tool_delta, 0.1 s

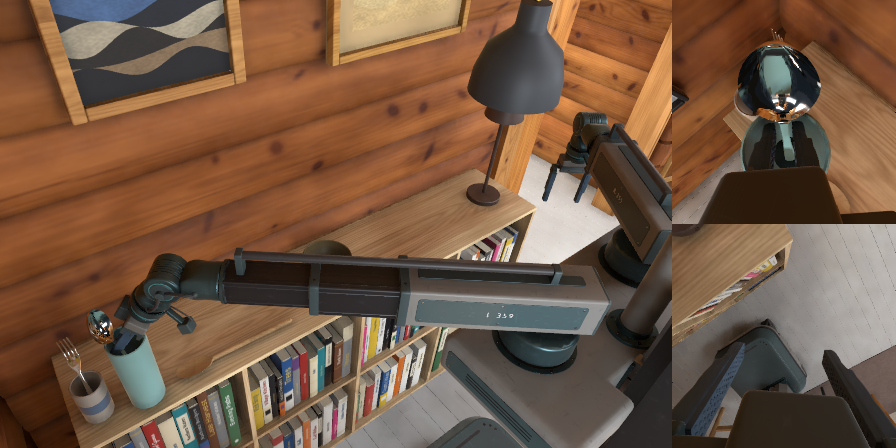R 677 870 1170, 0 100 0, 100 0 -5, 80. L -406 829 605, -56 83 3, 5 0 100, 16. Camera 1893, 2 64 76, 100 -2 0

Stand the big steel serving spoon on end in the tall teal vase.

R500500500 L502500485500510500501
